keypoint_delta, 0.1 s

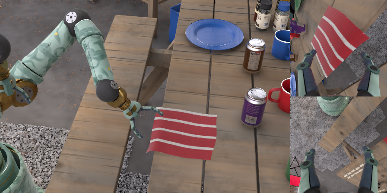R -318 714 791, 0 100 0, 80 0 60, 83, tips 0 -50 96, 0 49 97. L 22 928 957, 72 69 -9, -66 63 -41, 82, tips 0 46 96, 0 -46 97. Camera 1279, 0 65 76, 100 -1 0

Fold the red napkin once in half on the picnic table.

R500500500500500500500500500 L478522489517498518515465478t500500500i500501501
